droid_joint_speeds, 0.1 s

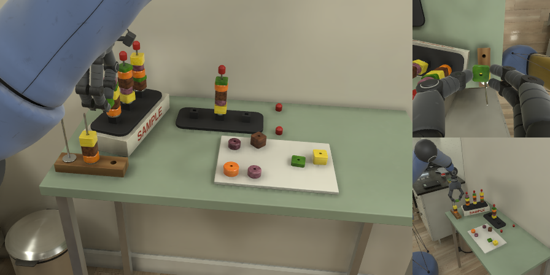R joints -22 136 30 134 -59 29 -7, 535 -330 195, -2 -1 -100, -98 19 2, 30, tips 0 -27 176, 15 25 177, -15 25 177. Torso joints 604. Base. Camera -336 -565 674, 83 0 -56, 1 -100 1

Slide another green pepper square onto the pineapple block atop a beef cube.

[-0.24, 0.08, 0.31, 0.10, 0.04, -0.08, 0.10, 0.90, 0.000, 0.000, 0.000, 0.000, 0.000, 0.000, 0.000, 0.000, 0.000, 0.003, 0.000, 0.000, 0.00]
